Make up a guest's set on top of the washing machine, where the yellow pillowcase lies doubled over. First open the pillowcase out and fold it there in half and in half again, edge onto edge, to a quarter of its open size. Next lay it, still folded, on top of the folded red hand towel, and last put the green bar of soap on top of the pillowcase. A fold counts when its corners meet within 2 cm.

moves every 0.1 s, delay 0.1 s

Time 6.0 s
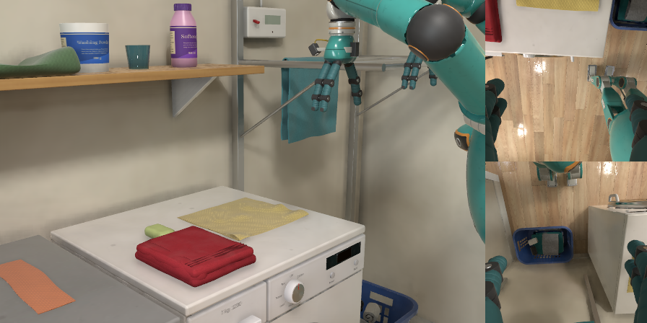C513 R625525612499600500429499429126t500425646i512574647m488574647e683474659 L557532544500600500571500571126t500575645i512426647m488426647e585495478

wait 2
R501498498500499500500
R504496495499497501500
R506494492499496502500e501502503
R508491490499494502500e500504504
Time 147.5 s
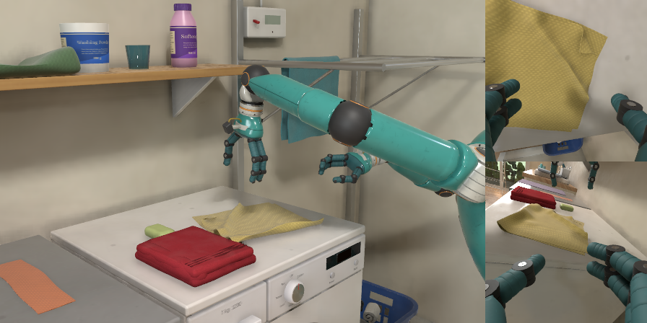C513 R566594621416518449446467577045t500468645i512530646m488530646e675617679 L502580577485598511441482578113t500566646i512436647m488436647e558540515

L506514497497517498500
L506514497497516498500t500499500
L506514498497516498500t500499500
L506513498497517498500
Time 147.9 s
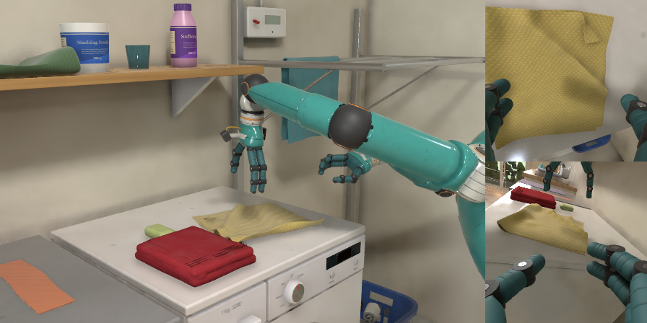C513 R566594621416518449446467577045t500468645i512530646m488530646e675617679 L505586576490599509462487591120t500569646i512432647m488433647e558541514

L506513498497517499500
L506513498497516499500
L506514498497516498500
L505514498497517498500
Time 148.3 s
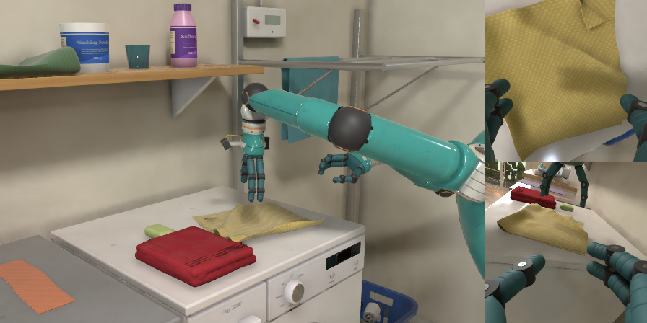C513 R566594621416518449446467577045t500468645i512530646m488530646e675617679 L508592575494600507485492599120t500569646i512432647m488433647e557542513

L506514498497517498500
L507514498497517498500
L506515498497516498500
L505516498497516499500
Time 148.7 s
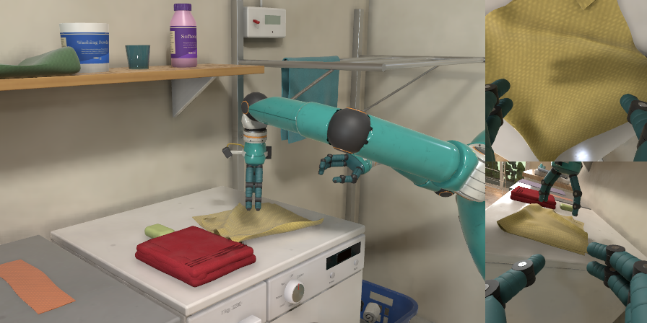C513 R566594621416518449446467577045t500468645i512530646m488530646e675617679 L510598574498600503511497599120t500569646i512432647m488433647e557543513

L504516499498512499500e498507499
L502516499499506499500
L501517499
L500517500
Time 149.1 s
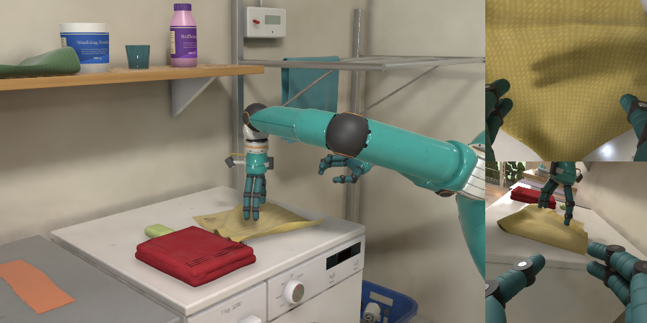C513 R566594621416518449446467577045t500468645i512530646m488530646e675617679 L512605574500600500525500597120t500569646i512432647m488433647e556546513

L500515500
L500512500
L500506500
L500502500
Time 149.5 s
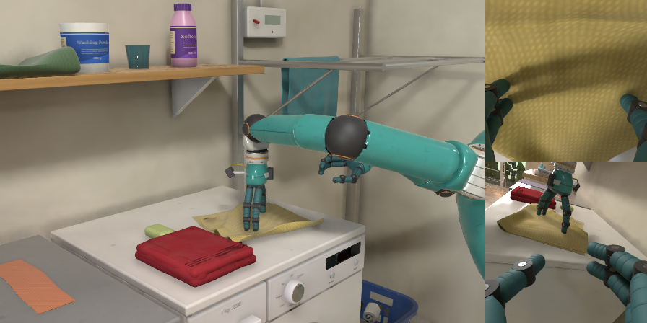C513 R566594621416518449446467577045t500468645i512530646m488530646e675617679 L512611574500600500525499597120t500569646i512432647m488433647e556546513

hold
hold
L500502500
L500503500
L500503500
hold
Lt500500499i500501500
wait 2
L503502499500495500500t500501500
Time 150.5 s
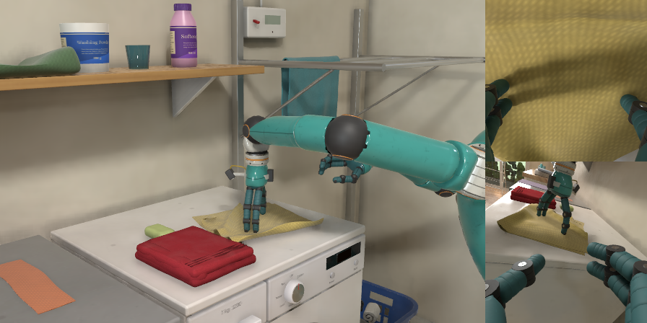C513 R566594621416518449446467577045t500468645i512530646m488530646e675617679 L512611574500600500525500597120t500569645i512431646m488432646e556546513

L505502498500489500500
L507502497501486500500i500501501
L507502497501486500500t500500501
L507502497500486500500i500502501
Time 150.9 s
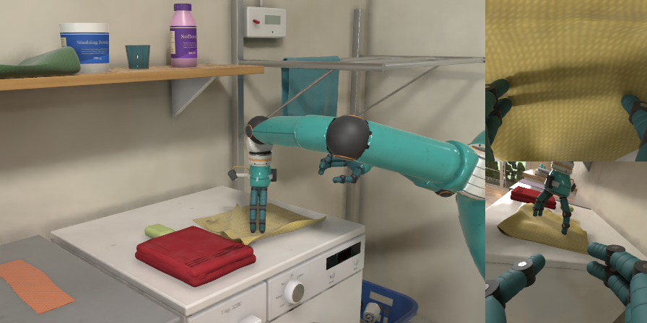C513 R566594621416518449446467577045t500468645i512530646m488530646e675617679 L515611573500600501508499600122t500570645i512431646m488431646e557546511

L507502497500486500500
L507502497500486500500t500499500
L507502497500486499500t500498500
L508502497500486499500
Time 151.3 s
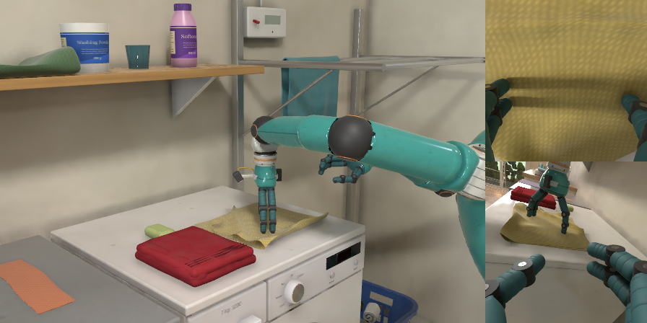C513 R566594621416518449446467577045t500468645i512530646m488530646e675617679 L518611572500600500488500599121t500570645i512432647m488432646e557546508

L508502496500486500500
L506502496500486500500
L504502496501486500500t500498501
L504502496501486499500
